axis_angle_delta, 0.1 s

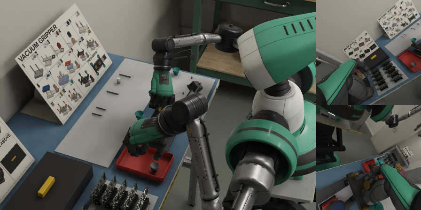R 439 -17 108, 14 8 -99, -50 87 0, 24, tips 16 28 124, 24 68 125, 6 67 125, -10 40 61, -21 40 55. L 321 400 350, 0 0 -100, -100 0 0, 34, tips 15 -23 124, 24 -71 125, 7 -71 125, -10 -40 66, -21 -39 60. Base. Camera 28 1088 1169, 27 -70 -66, -93 -37 0

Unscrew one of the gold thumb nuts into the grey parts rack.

right position: -0.1 0.1 -0.1; rotation: 0.00 0.00 -1.00 28.3; gripper: 2.8; thumb: 0.1 -0.1 0.0; index: 0.0 0.2 0.0; middle: 0.0 0.2 0.0; ring: 0.0 0.0 0.0; little: 0.0 0.0 0.0
left position: 0.0 0.0 0.0; gripper: 3.3; thumb: 0.0 0.0 0.0; index: 0.0 0.0 0.0; middle: 0.0 0.0 0.0; ring: -0.1 0.0 0.0; little: 0.0 0.0 0.0
base: 0.0 0.0 0.0
